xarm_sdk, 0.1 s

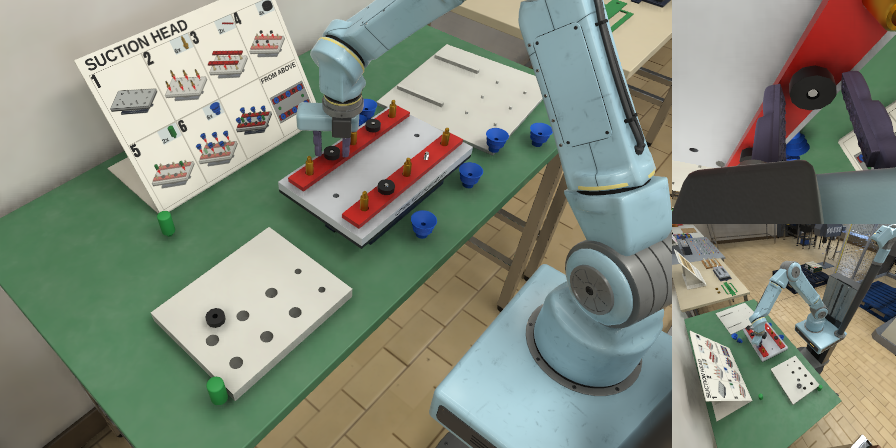R 560 -14 108, 0 0 -100, 78 63 0, 38. Base. Camera 31 583 769, 46 -50 -73, -74 -67 0
arm.set_servo_cartesian([559.5, -13.7, 108.1, -179.8, -0.1, 128.8])
arm.set_gripper_position(445)
base.move(0.0, 0.0, 0.0)

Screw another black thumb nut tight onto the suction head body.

arm.set_servo_cartesian([566.4, -16.8, 107.1, -179.8, -0.1, 150.8])
arm.set_gripper_position(410)
base.move(0.0, -0.1, 0.0)
